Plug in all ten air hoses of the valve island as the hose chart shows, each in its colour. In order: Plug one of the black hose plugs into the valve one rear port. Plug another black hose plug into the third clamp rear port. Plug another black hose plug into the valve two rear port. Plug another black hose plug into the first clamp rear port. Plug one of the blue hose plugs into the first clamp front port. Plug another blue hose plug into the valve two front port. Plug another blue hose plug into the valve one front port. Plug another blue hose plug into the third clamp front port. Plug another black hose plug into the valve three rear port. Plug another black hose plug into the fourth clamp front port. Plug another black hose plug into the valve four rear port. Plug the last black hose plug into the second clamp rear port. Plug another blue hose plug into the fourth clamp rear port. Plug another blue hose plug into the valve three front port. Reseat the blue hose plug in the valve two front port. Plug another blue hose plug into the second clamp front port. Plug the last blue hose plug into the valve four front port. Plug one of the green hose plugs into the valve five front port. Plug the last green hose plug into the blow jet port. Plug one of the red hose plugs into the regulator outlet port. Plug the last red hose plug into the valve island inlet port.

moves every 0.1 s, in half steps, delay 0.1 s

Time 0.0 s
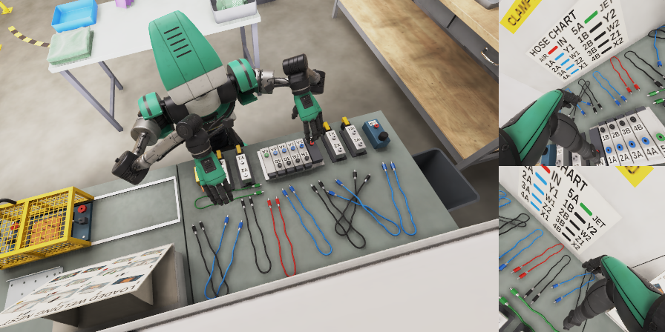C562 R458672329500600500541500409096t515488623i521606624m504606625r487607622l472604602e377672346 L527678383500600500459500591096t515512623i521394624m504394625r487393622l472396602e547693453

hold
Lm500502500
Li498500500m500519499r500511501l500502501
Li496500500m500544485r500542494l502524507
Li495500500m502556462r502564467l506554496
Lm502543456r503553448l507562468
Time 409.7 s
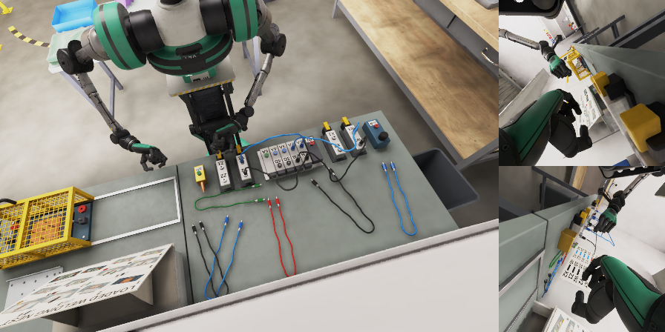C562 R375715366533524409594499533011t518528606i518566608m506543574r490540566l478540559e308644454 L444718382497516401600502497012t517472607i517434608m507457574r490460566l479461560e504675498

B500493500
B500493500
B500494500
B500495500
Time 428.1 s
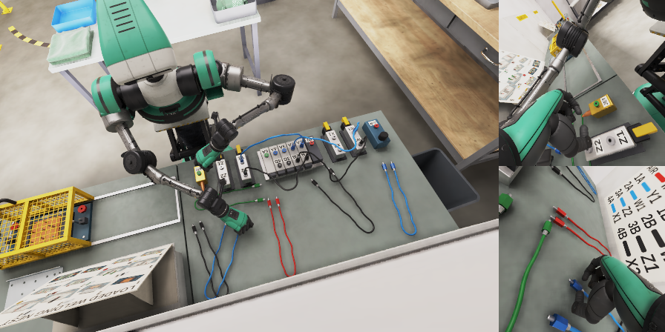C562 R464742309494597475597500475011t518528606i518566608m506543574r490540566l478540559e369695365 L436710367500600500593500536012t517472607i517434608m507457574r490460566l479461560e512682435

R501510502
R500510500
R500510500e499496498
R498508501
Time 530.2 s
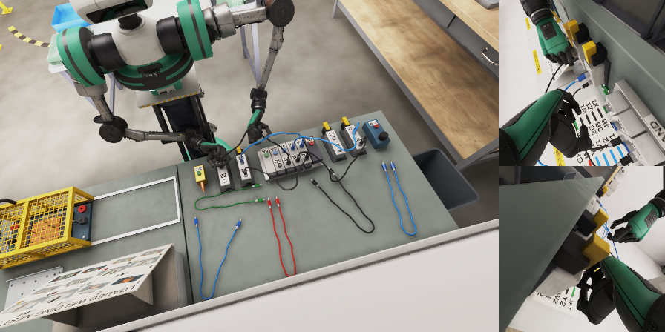C562 R445724370527500404596493527000t512536605i518557607m507545563r490543556l478542551e328698409 L492716395555524420582500557012t517472607i517434608m506457574r490460566l478461559e511628479

hold
hold
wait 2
R494520499
R492522498
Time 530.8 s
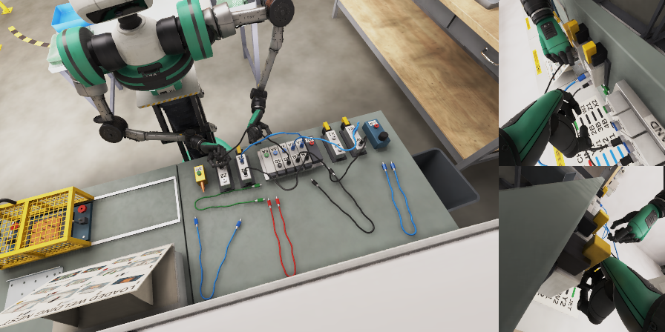C562 R445724370527501404596493527000t512536605i518557607m507545563r490543556l478542551e328698409 L492716395555524420582500557012t517472607i517434608m506457574r490460566l478461559e511628479

hold
R492522498
R493522500
R494518499
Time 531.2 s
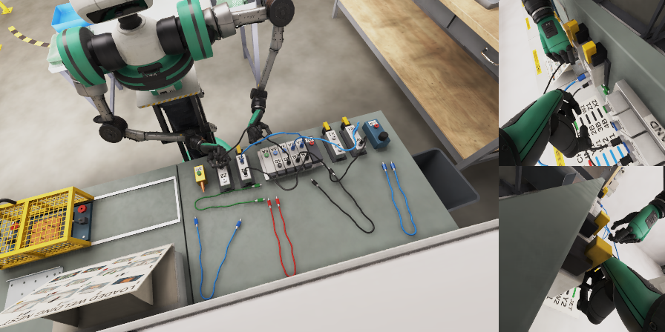C562 R444725370527501404596493527000t513536605i518558608m507545563r490543556l478542551e327698409 L492716395555524420582500557012t517472607i517434608m506457574r490460566l479461559e511628479

R494520499
R494522499
R494524499
hold
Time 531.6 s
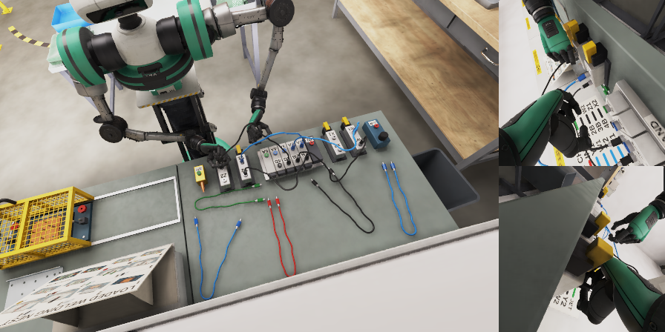C562 R444726370527500404596492527000t512536605i518558608m507545563r490543556l478542551e328698409 L492716395555524420582500557012t517472607i517434608m506457574r490460566l478461559e511628479

R493524497
hold
hold
R496524498
hold
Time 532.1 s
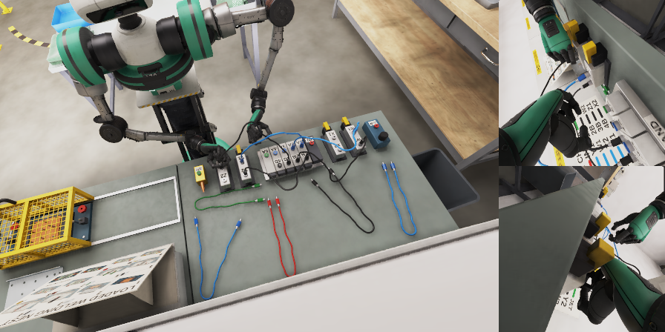C562 R444726370527500404596492527000t512536605i518558608m507545563r490543556l478542551e328698409 L492716395555524420582500557012t517472607i517434608m506457574r490460566l479461559e511628479

hold
hold
R494516499
R494510499
R496504498
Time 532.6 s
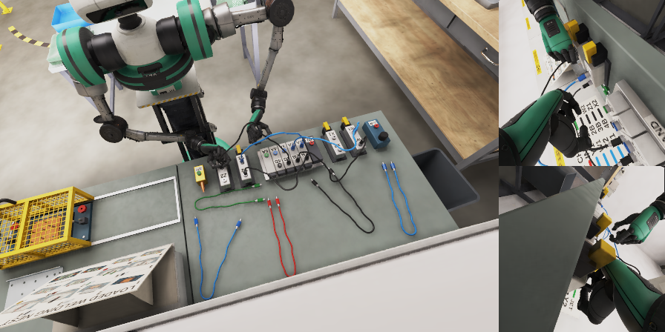C562 R444727370527501404596493527000t512536605i518558608m507545563r490543556l478542551e328698409 L492716395555524420582500557012t517472607i517434608m506457574r490460566l478461559e511628479

R496500498
R496494498
R496490498
R496488498
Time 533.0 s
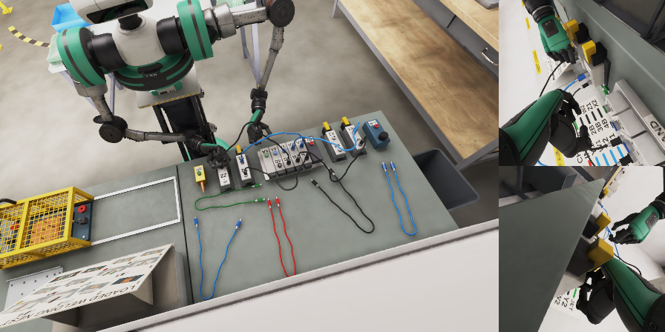C562 R444726370527501404596494527001t515536605i518558608m507545563r490543556l478542551e327698409 L492716394555524420582500557012t517472607i517434608m506457574r490460566l478461559e511628479

R496486498
R497490499
R499494498
hold
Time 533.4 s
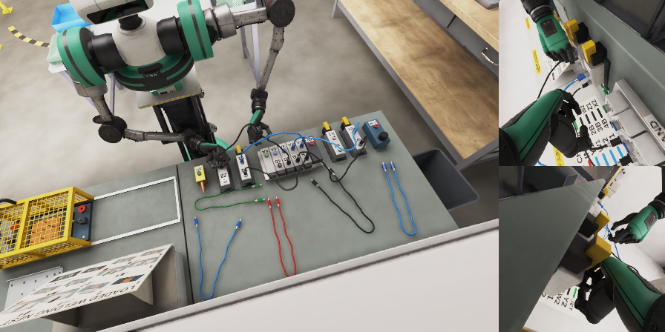C562 R444725370527501404596494527001t517535605i518558608m507545563r490543556l478542551e326698409 L493716394555524420582500557012t517472607i517434608m506457574r490460566l478461559e511628479

hold
R499496498t501510495i502489494
R499498498t500503499i500496499
Rt500499500i500501500
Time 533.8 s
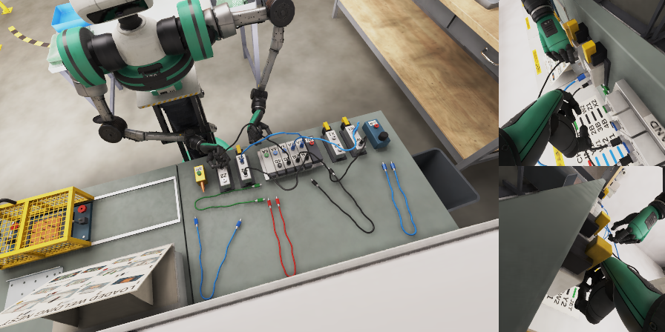C562 R444725370527501404596494527001t516535605i518558608m507545563r490543556l478542551e327698409 L493716394555524420582500557012t517472607i517434608m506457574r490460566l478461559e511628479

R497496499t501498500
R495492511t500498500i500501499
R492490523t500497500i500501499
R488488532t500494501i500506499m500499502r500499502l500499501
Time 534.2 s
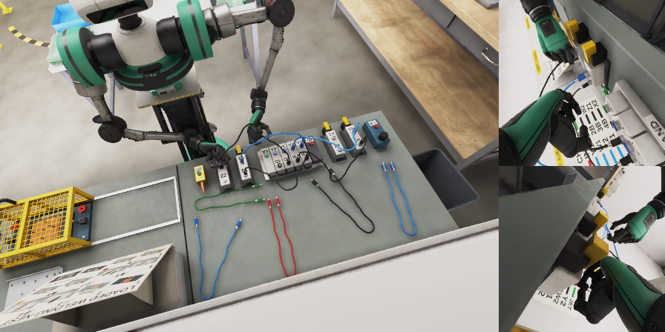C562 R443724372527501404596494527005t516533605i518561608m507545563r490543556l478542551e325698410 L492716394555524420582500557012t517472607i517434608m506457574r490460566l478461559e511628479

R490486534t500496501i499506499m500499506r500499504
R491484533t501498501m500499508l501498505
R493482529i500501500m500499507r500499506l501499504
R494480526t501500500m499500505
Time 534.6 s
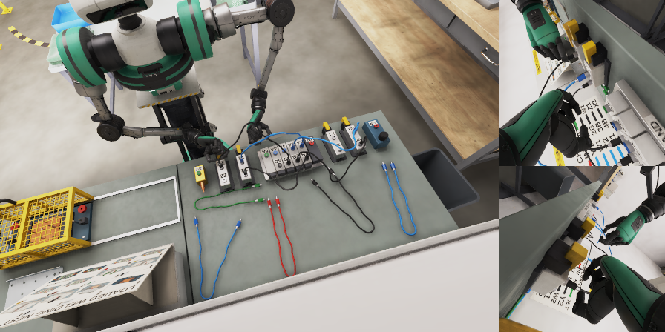C562 R441721378527501404596494527011t517529606i517567607m507543570r490541561l479540555e323699412 L492716394555524420582500557012t517472607i517434608m506457574r490460566l479461559e511628479

R494476526i500499500m499500503r500499505l500500502
R493474525m500501502r500500502l500500502
R493476522r500500502
R495484513l500500502
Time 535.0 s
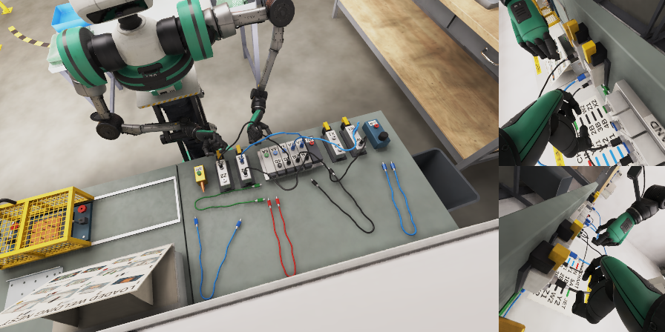C562 R440716383527501404596494527011t517529606i517566608m506543573r490540565l478540557e320699415 L492716394555524420582500557012t517472607i517434608m506457574r490460566l478461559e511628479

Rm500500501
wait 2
Rl501499501
R497496499
R486486497501500502500
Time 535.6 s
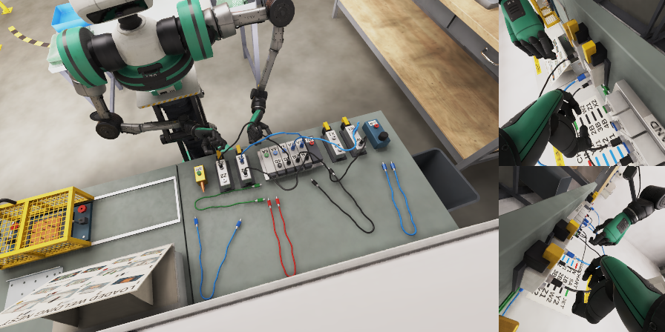C562 R439715384527501404596494527011t517529606i517566607m506543574r490540566l479539560e320699415 L492716394555524420582500557012t517472607i517434608m506457574r490460566l478461559e511628479

R472470495503500505500
R457452491506502505500
R446438489507502507500e445480487
R440432488507502507500
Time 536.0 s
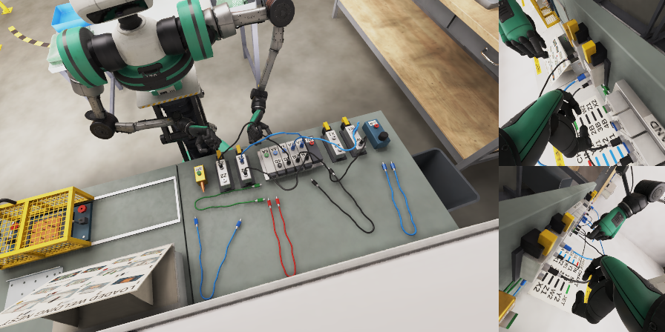C562 R432707382526506404596496526011t517529606i517566607m506543574r490540566l479539560e312697414 L492716394555524420582500557012t517472607i517434608m506457574r490460566l479461559e511628479

R440432488507502507500
R448440488509502506500
R456450489506502505500
R468462493505500504500
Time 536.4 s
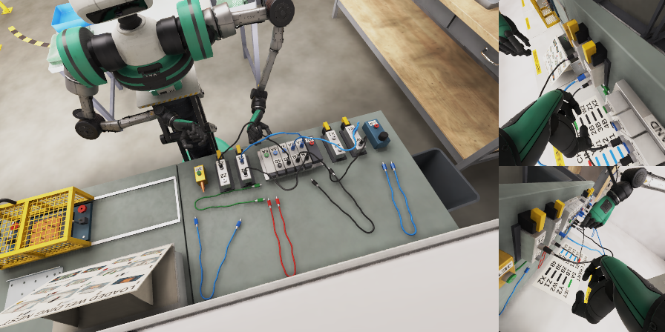C562 R421695380526512404597499526011t517529606i517566607m506543574r490540566l479539560e302692410 L492716394555524420582500557012t517472607i517434608m506457574r490460566l478461559e511628479

R477474494
R489486498501500502500
hold
hold
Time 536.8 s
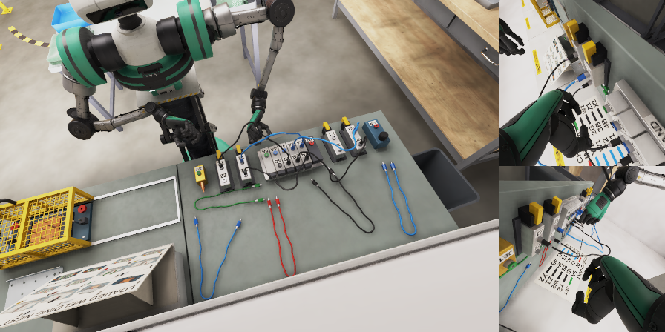C562 R418692379526514404597500526011t517529606i517566607m506543574r490540566l479539560e299690409 L492716394555524420582500557012t517472607i517434608m506457574r490460566l479461559e511628479

hold
hold
R499496498 L500494500
R499484498e499494523 L500482500e499484503
R499466498e499482540 L500464500e499468506
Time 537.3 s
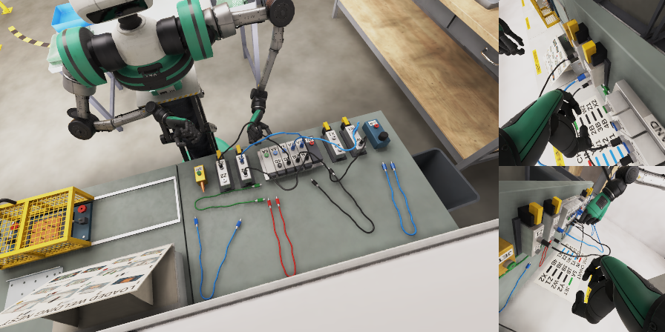C562 R418691379526514404597500526011t517529606i517566607m506543574r490540566l479539560e299690410 L492715394555524420582500557012t517472607i517434608m506457574r490460566l478461559e511627479

R498448501e500470546 L500448500e499452506
R498444501e502464538 L498446501e498448504
R500452500e503464532 L498452501e499454503
R500456500e502462528 L500456500e499458503
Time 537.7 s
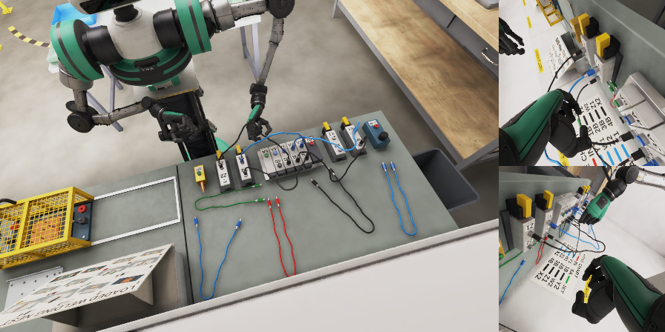C562 R418681379525514404597500526011t517529606i517566607m506543574r490540566l479539560e299683418 L492705394555524420582500557012t517472607i517434608m506457574r490460566l478461559e510617480

R499460498e501462526 L502460499e499460506
R500460500e503462525 L502458499e499460503
R500460500e504464527 L500458500e499460503
R500466500e504464531 L498468501e499468503
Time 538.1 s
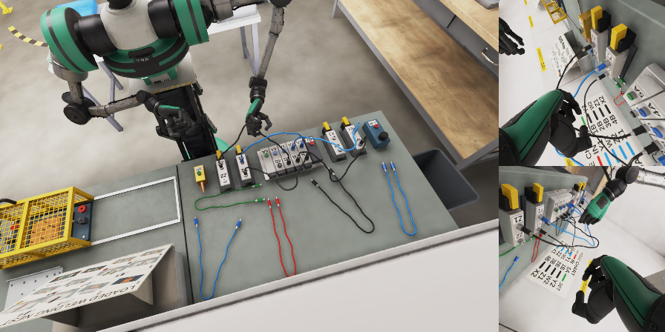C562 R418673379526514404597500526011t517529606i517566607m506543574r490540566l479539560e299676423 L492697394555524420582500557012t517472607i517434608m506457574r490460566l478461559e510608481

R500480500e502472535 L500482500e499484503
hold
hold
hold
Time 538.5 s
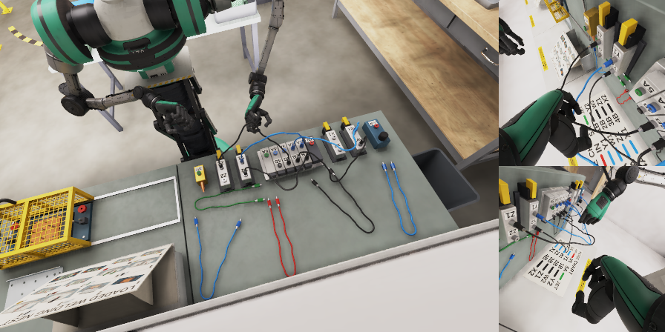C562 R418669379525514404597500526011t517529606i517566607m506543574r490540566l479539560e300672428 L492693394555524420582500557012t517472607i517434608m506457574r490460566l478461559e510607481

hold
hold
hold
B500504500
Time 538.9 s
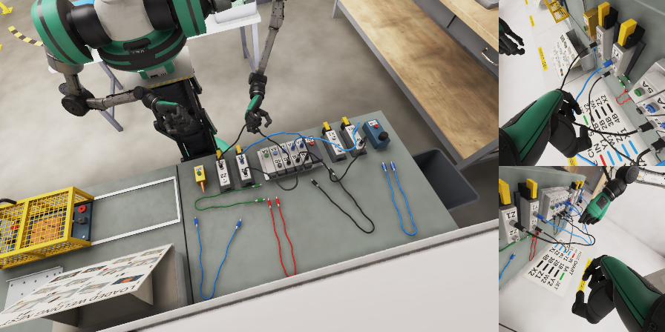C562 R418669379525514404597500526011t517529606i517566607m506543574r490540566l479539560e300673427 L492694394555524420582500557012t517472607i517434608m506457574r490460566l478461559e510607481

B500509500
B500516500
B500522500
B500528500
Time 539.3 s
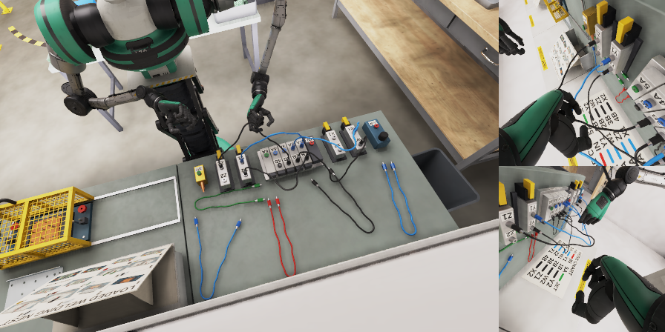C562 R423669380526514404597500526011t517529606i517566607m506543574r490540566l479539560e305672429 L497693396555524420582500557012t517472607i517434608m506457574r490460566l478461559e516607483

B500533500
B500538500
B500543500
B500547500
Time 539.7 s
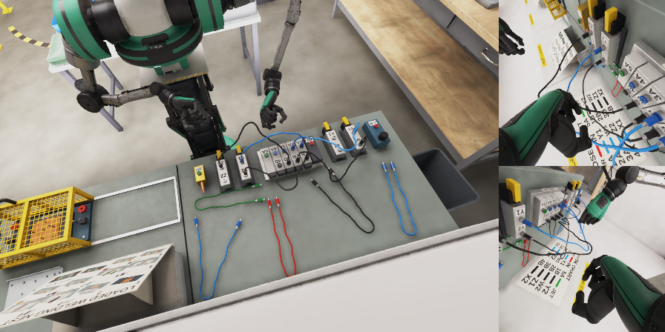C562 R437669384526514404597500526011t517529606i517566607m506543574r490540566l479539560e319672433 L512693399555524420582500557012t517472607i517434608m506457574r490460566l478461559e530606486

B500550500
L503500501 B500552500
B500554500
B501556500
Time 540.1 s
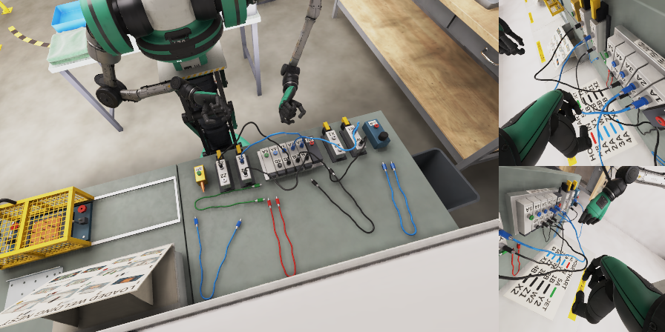C562 R458669389526514404597500526011t517529606i517566607m506543574r490540566l479539560e339672438 L532694405555524420582500557012t517472607i517434608m506457574r490460566l478461559e550606491

B501556500
B500556500
B500555499
B500553499
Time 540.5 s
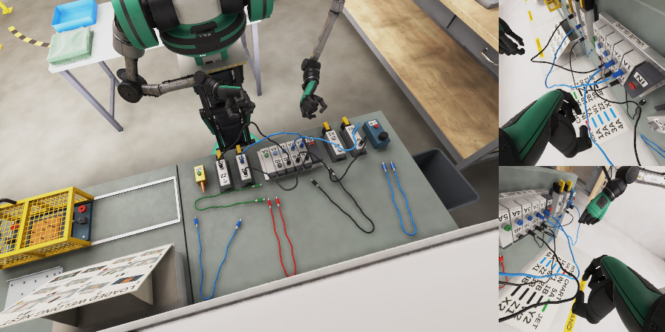C562 R479669395525514404597500526011t517529606i517566607m506543574r490540566l479539560e361672443 L554694410555524420582500557012t517472607i517434608m506457574r490460566l478461559e572606497

B500550500
B500547500
B500543500
B500538500
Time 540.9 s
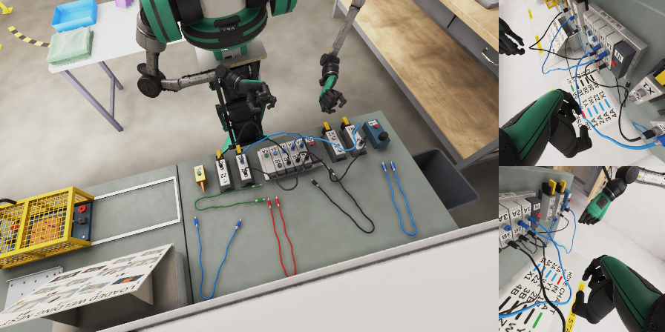C562 R498669400525514404597500526011t517529606i517566607m506543574r490540566l479539560e380673448 L573694415555524420582500557012t517472607i517434608m506457574r490460566l478461559e590606502

B500533500
B501528500
B500522500
B500516500
